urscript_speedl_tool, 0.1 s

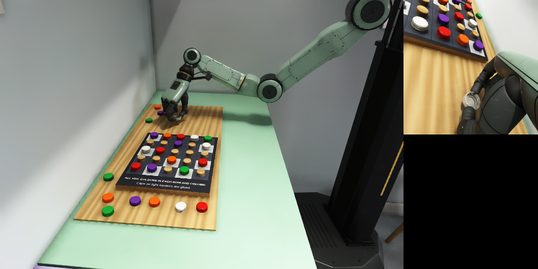R -98 500 1035, -1 100 0, -62 -1 -79, 13, tips 22 33 128, 23 78 131, 8 53 81, -13 50 71. Base. Camera 527, 0 48 88, 100 -1 0

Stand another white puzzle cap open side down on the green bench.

speedl(in_tool([0.007, 0.001, -0.026, 0.03, 0.03, -0.09]), a=5)
rq_move(230)
set_thumb([0.000, 0.000, 0.000])
set_index([0.000, 0.000, 0.000])
set_middle([0.000, 0.000, 0.000])
set_ring([0.000, 0.000, 0.000])
set_base([0.000, 0.000, 0.00])
